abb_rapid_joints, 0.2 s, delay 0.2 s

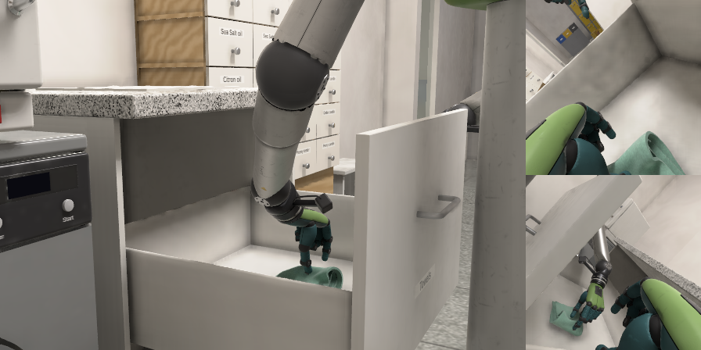R joints 19 51 -65 87 -32 44 54, 350 -132 727, 9 58 -81, 0 81 58, 29, tips 15 16 124, 15 77 125, 6 43 74, -10 40 66, -21 39 60. L joints 12 26 -53 65 93 -33 -88, 376 95 555, 4 -16 -99, -26 95 -17, 30, tips 15 -15 125, 15 -77 125, 6 -43 74, -10 -40 66, -21 -39 59. Camera -442 842 923, 79 -59 -17, -60 -80 0
T_ROB_R: MoveAbsJ [19.1,51.3,-65.4,86.8,-32.1,44.5,53.6], vmax, fine, tool0;
T_ROB_R: g_MoveTo 28.8;
T_ROB_R: Set_thumb [15.3,16.4,124.4];
T_ROB_R: Set_index [15.4,77.0,125.1];
T_ROB_R: Set_middle [5.7,43.3,73.8];
T_ROB_R: Set_ring [-9.9,40.2,66.4];
T_ROB_R: Set_little [-21.2,38.9,59.8];
T_ROB_L: MoveAbsJ [12.5,26.3,-52.6,64.8,93.3,-33.2,-88.3], vmax, fine, tool0;
T_ROB_L: g_MoveTo 30.0;
T_ROB_L: Set_thumb [14.9,-15.2,124.5];
T_ROB_L: Set_index [14.9,-77.0,125.4];
T_ROB_L: Set_middle [6.4,-43.3,74.0];
T_ROB_L: Set_ring [-9.9,-39.8,66.1];
T_ROB_L: Set_little [-21.1,-39.1,59.4];

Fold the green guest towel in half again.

T_ROB_R: g_MoveTo 29.0;
T_ROB_R: Set_thumb [15.3,15.8,124.2];
T_ROB_R: Set_index [15.4,76.9,125.1];
T_ROB_R: Set_middle [5.7,43.3,73.9];
T_ROB_R: Set_ring [-9.9,40.3,66.4];
T_ROB_R: Set_little [-20.9,38.8,59.8];
T_ROB_L: MoveAbsJ [13.2,35.7,-60.8,83.1,60.2,-32.0,-51.0], vmax, fine, tool0;
T_ROB_L: g_MoveTo 28.1;
T_ROB_L: Set_thumb [14.8,-17.0,124.6];
T_ROB_L: Set_index [14.8,-76.9,125.5];
T_ROB_L: Set_middle [6.4,-43.2,74.2];
T_ROB_L: Set_ring [-10.0,-40.5,65.2];
T_ROB_L: Set_little [-20.8,-39.0,59.4];
